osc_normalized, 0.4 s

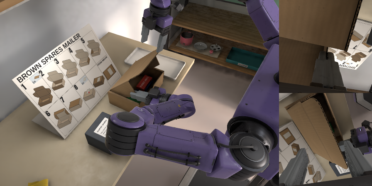R 500 -1 293, 12 11 -99, -99 13 -10, 67. L 503 117 113, 98 16 -16, -17 98 -5, 2. Base. Camera 105 604 794, 41 -54 -73, -81 -59 -2

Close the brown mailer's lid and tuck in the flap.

[0.068, 0.295, -0.224, -0.150, 0.132, 0.247, -0.49, 0.000, 0.000, 0.000, 0.000, 0.000, 0.000, 1.00, 0.000, 0.000, 0.000]
